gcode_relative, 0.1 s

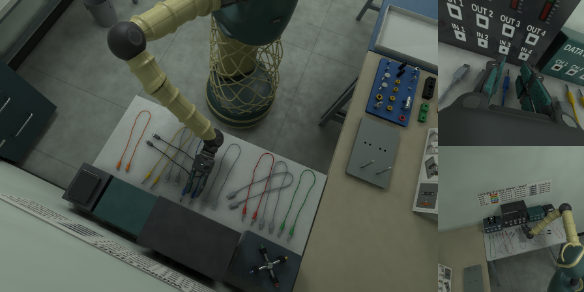R 778 -592 51, 70 -62 -35, -66 -75 0, 32. Base. Camera 983 -580 1175, -30 13 -95, 34 94 2

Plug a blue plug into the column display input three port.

G91 G1 X-0.1 Y0.3 Z-2.2
